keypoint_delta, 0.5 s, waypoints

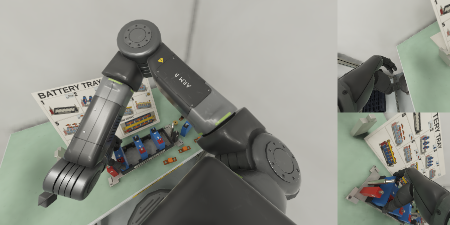R -178 445 177, 32 93 20, -55 0 84, 96, tips 15 -11 123, 24 104 125, 6 97 126, -10 43 56, -22 41 51. L -540 316 14, 0 100 0, 67 0 -75, 36, tips 15 -21 124, 24 -72 125, 6 -72 126, -10 -40 66, -21 -39 59. Base. Head -42 45. Camera 531, 3 74 67, 100 -5 0

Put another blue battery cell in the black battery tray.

R500510500492500513508500487t499536504i498484504m500484499r500499501l500500501 L500500500500500500500500500t500500500i500500501m500500500r500499499l501500500 B500500501 E501500
